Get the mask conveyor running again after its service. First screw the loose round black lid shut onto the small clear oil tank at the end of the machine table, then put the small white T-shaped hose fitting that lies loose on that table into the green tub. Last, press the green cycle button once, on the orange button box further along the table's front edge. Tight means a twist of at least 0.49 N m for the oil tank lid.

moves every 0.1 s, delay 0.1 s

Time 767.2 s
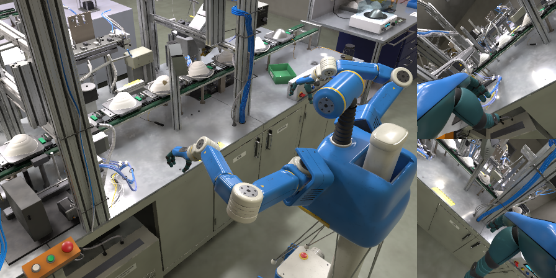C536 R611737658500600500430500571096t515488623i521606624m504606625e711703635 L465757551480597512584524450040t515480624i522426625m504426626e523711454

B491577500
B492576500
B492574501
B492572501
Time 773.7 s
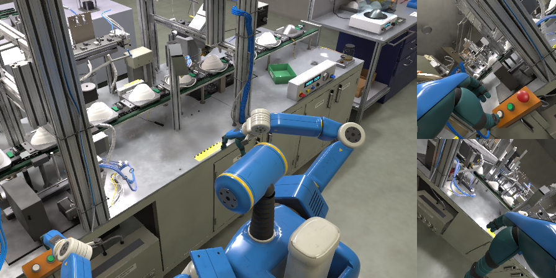C536 R525737552500600500429500571096t515488623i521606624m504606625e624703529 L374757449471593523573537443040t515480624i521426625m504426626e438711347

hold
hold
hold
hold
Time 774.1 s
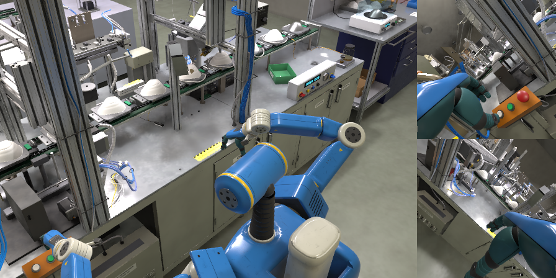C536 R525737552500600500429500571096t515488623i521606624m504606625e624703529 L374757449471593523573537443040t515480624i521426625m504426626e438711347

hold
hold
hold
hold
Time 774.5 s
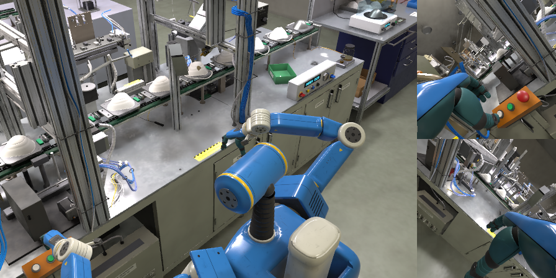C536 R525737552500600500429500571096t515488623i521606624m504606625e624703529 L374757449471593523573537443040t515480624i521426625m504426626e438711347

hold
hold
hold
hold
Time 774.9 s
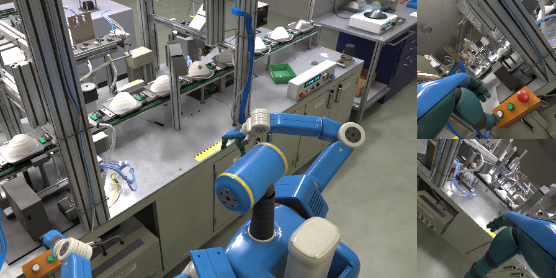C536 R525737552500600500429500571096t515488623i521606624m504606625e624703529 L374757449471593523573537443040t515480624i521426625m504426626e438711347

hold
hold
hold
hold
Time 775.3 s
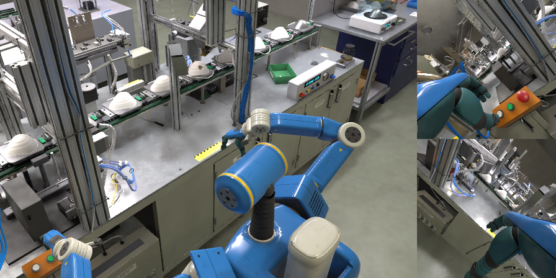C536 R525737552500600500429500571096t515488623i521606624m504606625e624703529 L374757450471593523573537443040t515480624i521426625m504426626e438711347

hold
hold
hold
hold
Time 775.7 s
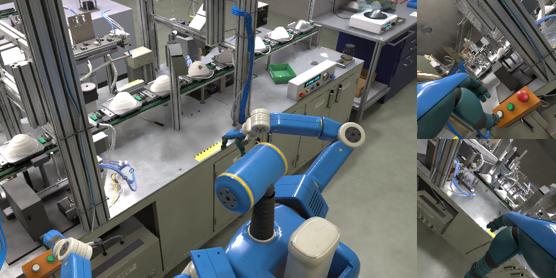C536 R525737552500600500429500571096t515488623i521606624m504606625e624703529 L374757449471593523573537443040t515480624i521426625m504426626e438711347

done
